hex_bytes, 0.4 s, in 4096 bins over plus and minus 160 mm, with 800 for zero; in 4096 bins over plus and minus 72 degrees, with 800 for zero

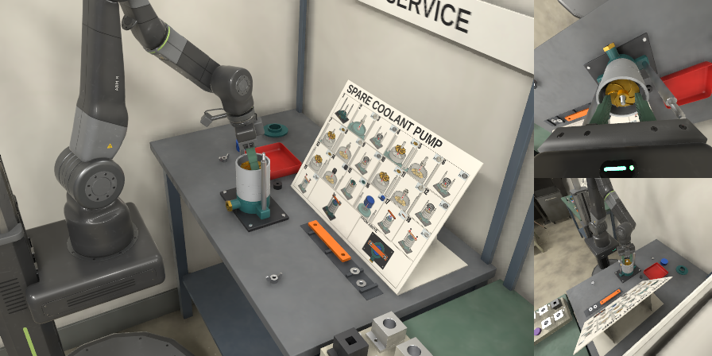R -33 725 1177, 21 98 3, -12 0 99, 42. Base. Camera 873, 0 55 83, 100 0 0

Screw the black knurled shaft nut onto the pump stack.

7D87F77768008008009E5800800800
